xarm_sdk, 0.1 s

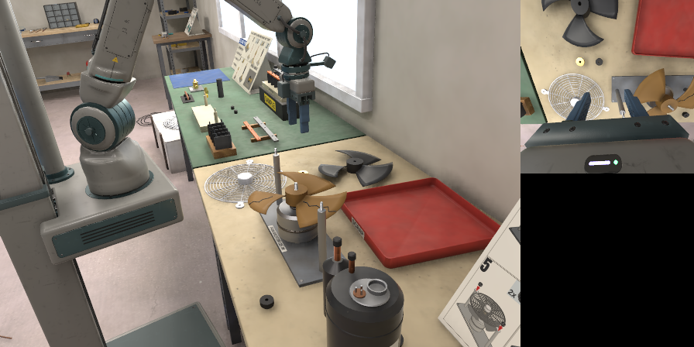R 502 -140 207, 0 0 -100, -16 -99 0, 62. Camera -35 -970 560, 40 80 -44, 87 -48 -8
arm.set_servo_cartesian([502.3, -139.7, 207.5, -180.0, -0.1, -9.3])
arm.set_gripper_position(478)

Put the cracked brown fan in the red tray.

arm.set_servo_cartesian([467.6, -186.9, 207.4, -180.0, -0.1, -7.9])
